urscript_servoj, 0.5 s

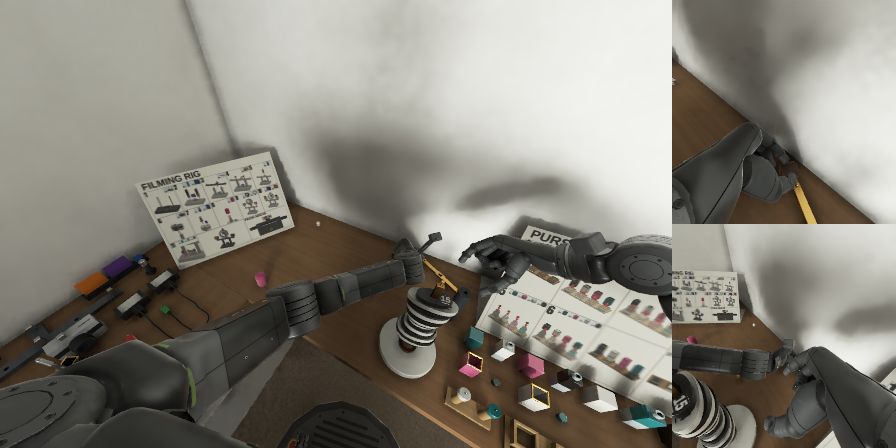R joints 44 63 -37 115 90 -60 28, 428 -188 992, -20 50 -84, 93 37 0, 43, tips 15 7 125, 15 86 125, 7 44 74, -10 40 66, -22 39 59. L joints 51 -8 -66 50 -7 -51 130, 634 -120 789, 43 -58 -70, -77 -64 6, 6, tips 15 -32 124, 16 -62 125, 6 -44 74, -10 -40 66, -21 -39 60. Torso joints 301. Base. Head 15 42. Camera 90 19 1397, 70 20 -69, 26 -97 -1
servoj([0.7676, 1.1005, -0.6425, 2.0126, 1.5626, -1.0443, 0.4875]) # right
rq_move(140) # right
set_thumb([0.015, 0.007, 0.125]) # right
set_index([0.015, 0.086, 0.125]) # right
set_middle([0.007, 0.044, 0.074]) # right
set_ring([-0.010, 0.040, 0.066]) # right
set_little([-0.022, 0.039, 0.059]) # right
servoj([0.8842, -0.1347, -1.1492, 0.8710, -0.1299, -0.8922, 2.2640]) # left
rq_move(239) # left
set_thumb([0.015, -0.032, 0.124]) # left
set_index([0.016, -0.062, 0.125]) # left
set_middle([0.006, -0.044, 0.074]) # left
set_ring([-0.010, -0.040, 0.066]) # left
set_little([-0.021, -0.039, 0.060]) # left
set_torso([0.301])
set_base([0.000, 0.000, 0.0000])
set_head([0.2639, 0.7244])

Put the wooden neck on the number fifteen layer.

servoj([0.7668, 1.1005, -0.6427, 2.0100, 1.5638, -1.0436, 0.4846]) # right
set_thumb([0.016, 0.007, 0.125]) # right
set_index([0.015, 0.087, 0.125]) # right
set_little([-0.021, 0.039, 0.059]) # right
servoj([0.8625, -0.0166, -1.2154, 1.0623, -0.0927, -0.9697, 2.2991]) # left
rq_move(255) # left
set_thumb([0.016, -0.040, 0.123]) # left
set_index([0.017, -0.054, 0.123]) # left
set_middle([0.006, -0.044, 0.069]) # left
set_ring([-0.010, -0.040, 0.061]) # left
set_little([-0.021, -0.040, 0.055]) # left
set_base([0.000, 0.000, 0.0001])
set_head([0.2662, 0.7244])
